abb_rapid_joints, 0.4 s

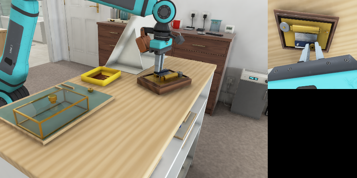R joints -15 18 84 0 78 -158, 808 200 74, 0 0 -100, -13 -99 0, 18. Camera 1044 -549 334, -38 82 -42, 90 44 5
MoveAbsJ [-15.0,17.8,84.3,0.0,77.6,-157.8], vmax, fine, tool0;
g_MoveTo 17.8;

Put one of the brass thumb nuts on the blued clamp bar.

MoveAbsJ [-15.0,17.8,84.5,0.0,77.5,-137.8], vmax, fine, tool0;
g_MoveTo 11.5;
